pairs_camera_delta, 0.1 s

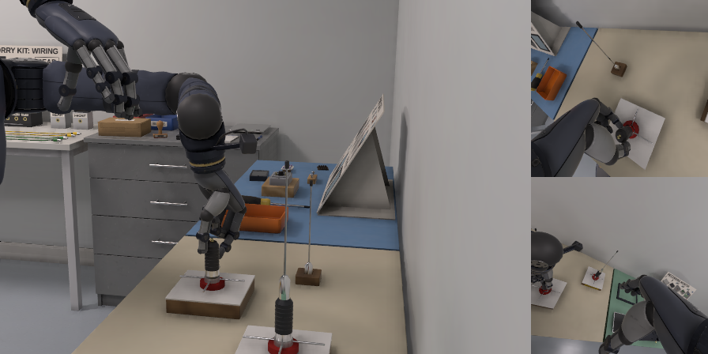R -223 -96 837, -1 97 23, 89 11 -43, 96, tips 15 -12 123, 21 106 124, 4 106 125, -13 107 122, -28 104 102. L -87 119 1049, -29 95 -10, -60 -26 -76, 15, tips 15 -25 124, 15 -67 125, 6 -43 74, -10 -40 66, -21 -39 59. Camera 450, 1 -97 -23

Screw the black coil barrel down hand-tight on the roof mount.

R: position x=+0 y=+0 z=+0 | L: position x=+0 y=+0 z=+0 rotation rx=+0.0 ry=+1.0 rz=+0.2 grip=-1 thumb thumb_x=+0 thumb_y=+1 thumb_z=+0 index index_x=+0 index_y=+2 index_z=+0 middle middle_x=+0 middle_y=+0 middle_z=+0 little little_x=+0 little_y=+0 little_z=+0
